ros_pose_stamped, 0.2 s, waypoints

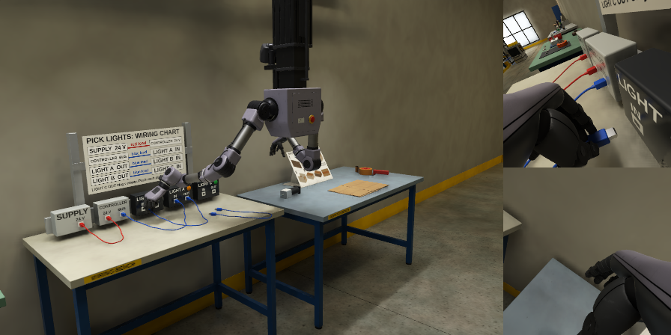R 385 -270 245, 0 0 -100, 100 0 0, 96, tips 15 -12 123, 26 105 124, 5 106 125, -16 106 122, -40 102 103. L 417 690 69, 26 8 -96, 8 -99 -6, 7, tips 14 -33 124, 21 -57 126, 5 -54 125, -12 -42 56, -28 -40 51. Base. Camera -1454 1645 677, 73 -66 -19, -68 -74 -3
right_pose: {position: {x: 0.3847, y: -0.2702, z: 0.2448}, orientation: {x: -0.707, y: -0.707, z: 0.000, w: 0.000}}
right_gripper: {position: 0.0960}
right_thumb: {thumb_x: 0.0150, thumb_y: -0.0121, thumb_z: 0.1230}
right_index: {index_x: 0.0259, index_y: 0.1055, index_z: 0.1244}
right_middle: {middle_x: 0.0050, middle_y: 0.1064, middle_z: 0.1253}
right_ring: {ring_x: -0.0161, ring_y: 0.1062, ring_z: 0.1217}
right_little: {little_x: -0.0397, little_y: 0.1020, little_z: 0.1032}
left_pose: {position: {x: 0.4174, y: 0.6900, z: 0.0694}, orientation: {x: -0.990, y: -0.037, z: -0.131, w: 0.034}}
left_gripper: {position: 0.0074}
left_thumb: {thumb_x: 0.0139, thumb_y: -0.0328, thumb_z: 0.1240}
left_index: {index_x: 0.0213, index_y: -0.0567, index_z: 0.1262}
left_middle: {middle_x: 0.0050, middle_y: -0.0536, middle_z: 0.1252}
left_ring: {ring_x: -0.0117, ring_y: -0.0421, ring_z: 0.0564}
left_little: {little_x: -0.0276, little_y: -0.0396, little_z: 0.0509}
base: {forward: 0.0000, left: 0.0000, turn_left: 0.000}

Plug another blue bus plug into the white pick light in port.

right_pose: {position: {x: 0.3838, y: -0.2707, z: 0.2449}, orientation: {x: -0.707, y: -0.707, z: 0.000, w: 0.000}}
right_thumb: {thumb_x: 0.0150, thumb_y: -0.0120, thumb_z: 0.1231}
right_index: {index_x: 0.0259, index_y: 0.1054, index_z: 0.1244}
right_ring: {ring_x: -0.0161, ring_y: 0.1062, ring_z: 0.1218}
left_pose: {position: {x: 0.4259, y: 0.6904, z: 0.0694}, orientation: {x: -0.990, y: -0.037, z: -0.131, w: 0.033}}
left_gripper: {position: 0.0000}
left_thumb: {thumb_x: 0.0202, thumb_y: -0.0717, thumb_z: 0.1048}
left_index: {index_x: 0.0193, index_y: -0.0329, index_z: 0.1150}
left_middle: {middle_x: 0.0050, middle_y: -0.0351, middle_z: 0.1143}
left_ring: {ring_x: -0.0115, ring_y: -0.0414, ring_z: 0.0569}
left_little: {little_x: -0.0272, little_y: -0.0387, little_z: 0.0515}
